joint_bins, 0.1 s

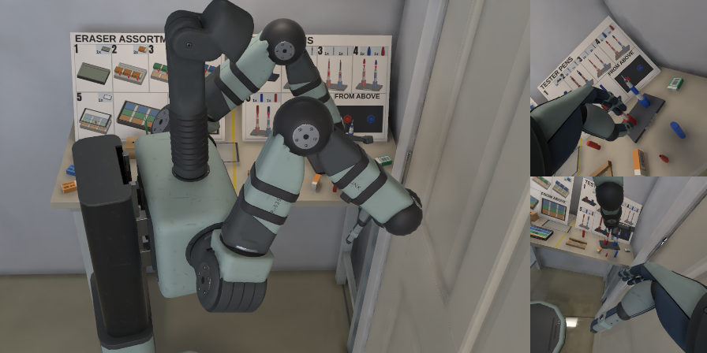R joints 160 -11 -19 124 -67 -23 -18, 372 -75 230, -34 24 -91, 65 76 -4, 81, tips 13 -10 103, 18 89 104, 3 89 105, -11 90 102. L joints 140 -5 15 119 53 -2 78, 492 291 125, 24 13 -96, -28 -94 -19, 20, tips 13 -24 104, 20 -55 105, 6 -58 104, -8 -34 55. Torso joints 675. Base. Camera -111 -895 1158, 25 71 -66, 96 -29 4

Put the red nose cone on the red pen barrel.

128 128 128 128 128 128 128 255 128 128 128 128 128 128 128 128 128 128 128 128 119 125 131 116 128 115 118 46 128 122 127 128 131 127 128 130 127 128 128 126 128 128 128 128
